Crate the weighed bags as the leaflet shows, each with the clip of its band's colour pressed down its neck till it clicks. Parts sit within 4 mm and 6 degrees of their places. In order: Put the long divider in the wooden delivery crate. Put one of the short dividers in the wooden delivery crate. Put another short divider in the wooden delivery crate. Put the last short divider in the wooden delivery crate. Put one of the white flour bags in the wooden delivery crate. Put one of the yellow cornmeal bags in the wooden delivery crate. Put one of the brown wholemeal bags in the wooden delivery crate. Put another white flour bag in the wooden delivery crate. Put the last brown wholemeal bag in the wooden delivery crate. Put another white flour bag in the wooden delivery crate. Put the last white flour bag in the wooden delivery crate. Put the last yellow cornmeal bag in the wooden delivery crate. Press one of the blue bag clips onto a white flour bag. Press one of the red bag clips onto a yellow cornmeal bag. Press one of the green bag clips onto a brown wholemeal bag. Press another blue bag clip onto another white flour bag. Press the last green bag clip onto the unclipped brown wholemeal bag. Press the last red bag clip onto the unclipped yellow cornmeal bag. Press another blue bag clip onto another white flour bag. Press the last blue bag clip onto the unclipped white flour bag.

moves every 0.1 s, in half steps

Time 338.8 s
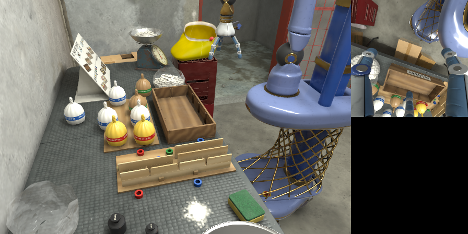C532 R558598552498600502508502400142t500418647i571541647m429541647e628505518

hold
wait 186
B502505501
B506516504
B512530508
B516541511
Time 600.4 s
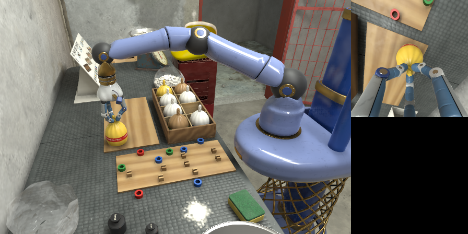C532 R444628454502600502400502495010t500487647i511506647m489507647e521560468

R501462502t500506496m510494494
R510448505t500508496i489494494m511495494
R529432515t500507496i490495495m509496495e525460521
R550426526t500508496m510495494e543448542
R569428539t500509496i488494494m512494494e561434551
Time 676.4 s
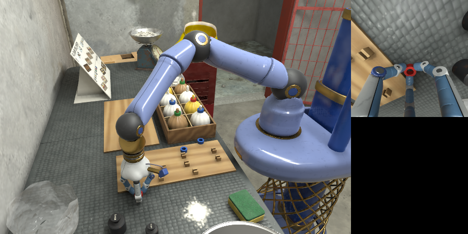C532 R473655387501600503421503439020t500484646i516509646m484510646e517557442

R501460504
R501448517e512474521
R504440541500502500500e519464541
R507438564499504498500
R509440582499504498500
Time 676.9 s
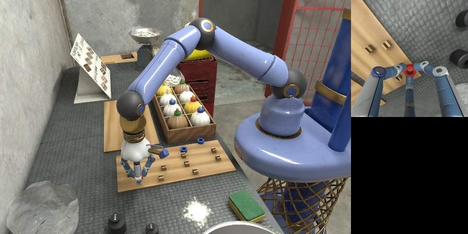C532 R473642395501600502420502440020t500484646i516509646m484510646e522548450

R509448592502504499500
R510454599502504499500
R510458602500506497500e544468565
R510462604500506497500e546474564
R511464606502506499500e549474561
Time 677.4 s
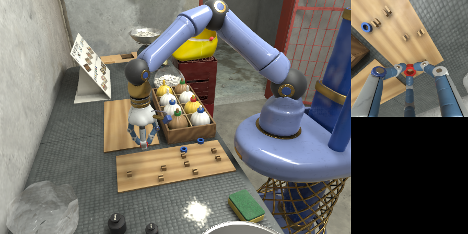C532 R476630421501600502418502443020t500484646i516509646m484510646e534538467

R512464605502506499500
R511468603
R510470604500504500500i487494493m514491492
R511472609500506500500e547488544
R511472609502506499500e543492542
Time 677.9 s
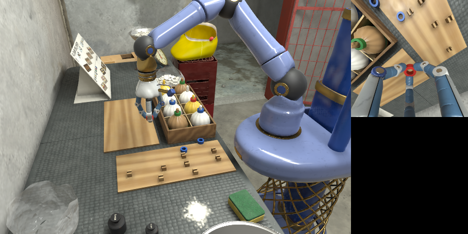C532 R479621449501600502415502447020t500484646i516509645m483509646e547532480

R509474607502506499500e539494537
R510476604502506499500e537496534
R508480603502506499500
R506482607500506500500
R508486609500506500500
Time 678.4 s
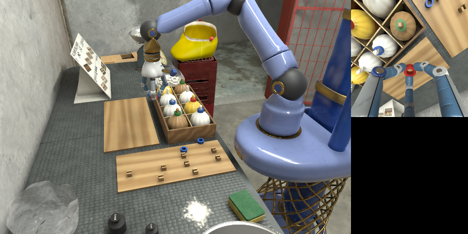C532 R482615477501600502412502452020t500484646i516509645m483509646e557531489

R511486609502506499500i487495494e523514530
R511486609e520516530
R512490610502506499500e517518530
R512494610501506502500e513520528
R511498609501506502500e509526529
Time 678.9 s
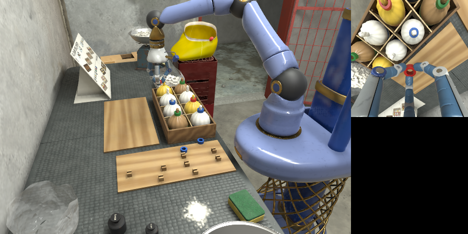C532 R485612506502600502410502456020t500484646i516509645m483509646e563536497

R512500610503506500500
R513504609502506499500
R511510600
R507522583503504500500
R505532561503504500500
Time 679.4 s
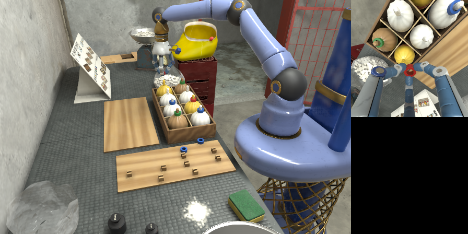C532 R488614533502600502408502460020t500484646i516509645m483509646e562545504

R501536533
R499530511
R500518503
R500506500
hold
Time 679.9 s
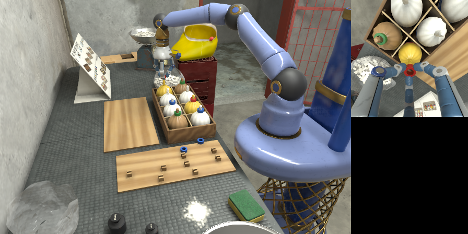C532 R488620538502600502408503461020t500484646i516509645m483509646e561548506

hold
hold
hold
hold
Rt499510495i488495494m516492492
